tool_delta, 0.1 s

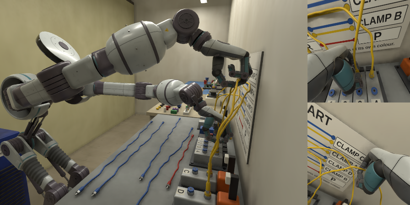R 264 84 605, 25 97 -7, 92 -26 -31, 0, tips 23 50 134, 28 65 136, 9 56 79. L 285 353 768, -1 94 -35, -100 0 5, 0, tips 24 -43 133, 27 -70 135, 9 -56 79. Base. Camera 433, 0 22 98, 100 -1 0

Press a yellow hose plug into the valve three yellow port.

R500501501t501507496i501493496m500500501 L498499505500500500501t502485493i503513492m500500500 B500500500
